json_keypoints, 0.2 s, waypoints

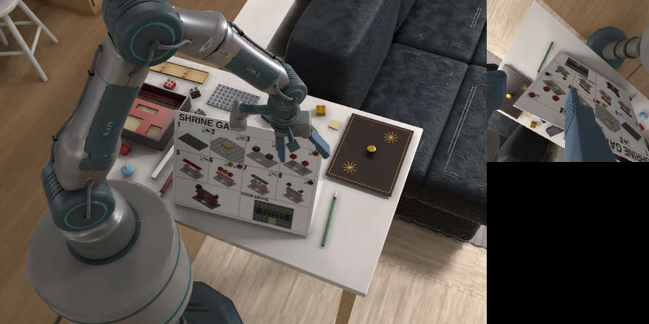R 253 -401 296, 0 0 -100, 0 100 0, 90. Base. Camera -502 -426 1376, 56 10 -82, 7 -100 -7
{"arm": {"points": [252.8, -400.6, 415.6, 252.7, -456.0, 295.8, 252.6, -346.0, 295.4]}, "base": [0.0, 0.0, 0.000]}

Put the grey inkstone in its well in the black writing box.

{"arm": {"points": [250.7, -400.8, 416.0, 250.6, -456.1, 296.1, 250.6, -346.1, 295.8]}, "base": [24.9, -3.8, 0.000]}
